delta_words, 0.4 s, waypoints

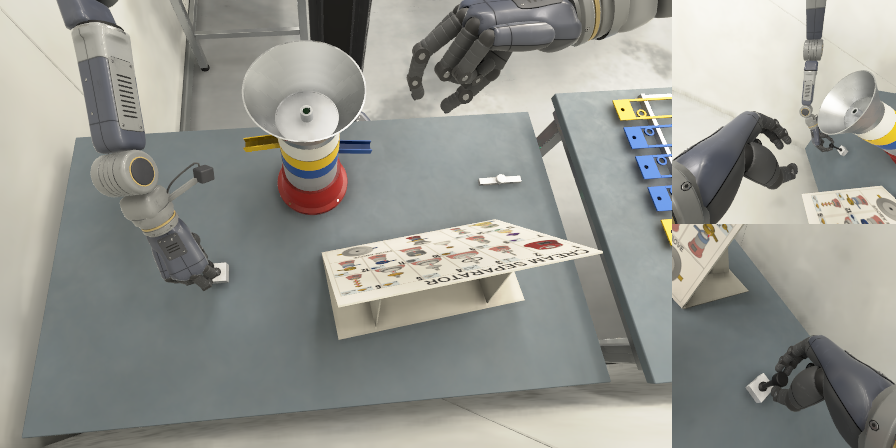R -240 694 153, 0 100 0, 46 0 -89, 22, tips 15 27 124, 24 62 126, 7 64 125, -10 40 66, -22 39 60. L 124 340 281, -46 81 -35, 89 44 -16, 30, tips 15 -24 124, 24 -69 125, 6 -70 125, -10 -41 66, -21 -39 60. Base. Camera 791, 2 94 33, 100 -2 0

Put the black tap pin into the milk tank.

R right 0 tipaway 0 close 18t500506499i499495499m499496499r500501498l500500500 L close 1t500500500i500500500m501501500r500500500l499500500 B500500500
